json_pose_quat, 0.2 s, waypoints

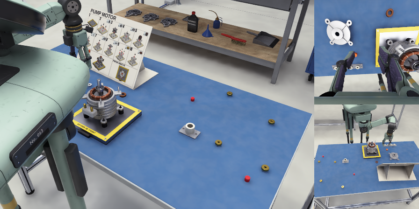R 624 124 186, -1 -1 -100, -36 -93 1, 61. Base. Camera -305 -509 796, 76 25 -61, 31 -95 0
{"arm": {"position": [0.624, 0.124, 0.186], "rotation": [0.005, 0.984, -0.181, -0.003], "gripper": 0.061}, "base": [0.000, 0.000, 0.000]}

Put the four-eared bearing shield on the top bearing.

{"arm": {"position": [0.651, 0.161, 0.156], "rotation": [0.001, 0.982, -0.187, 0.000], "gripper": 0.063}}
